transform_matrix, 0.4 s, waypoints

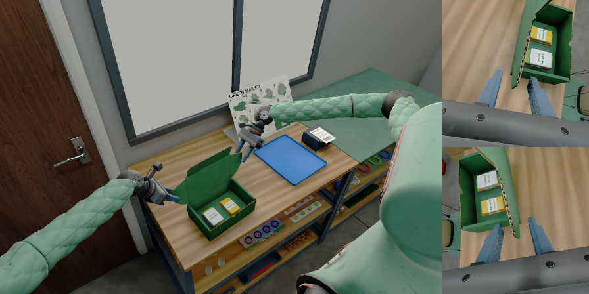R 742 -172 178, -8 64 -77, 100 8 -4, 40. L 716 167 176, 2 -65 -76, -100 -8 4, 40. Base. Camera 50 389 1022, 62 -41 -66, -56 -83 0
right matrix: -0.032 0.996 -0.082 0.742 0.766 0.077 0.638 -0.172 0.642 -0.042 -0.765 0.178; gripper: 0.040
left matrix: 0.084 -0.996 0.020 0.716 -0.759 -0.077 -0.647 0.167 0.646 0.040 -0.762 0.176; gripper: 0.040
base: 0.000 0.000 0.000

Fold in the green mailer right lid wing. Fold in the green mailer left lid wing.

right matrix: -0.032 0.996 -0.082 0.743 0.766 0.077 0.638 -0.172 0.642 -0.043 -0.765 0.176
left matrix: 0.085 -0.996 0.019 0.717 -0.759 -0.077 -0.647 0.167 0.646 0.041 -0.762 0.176
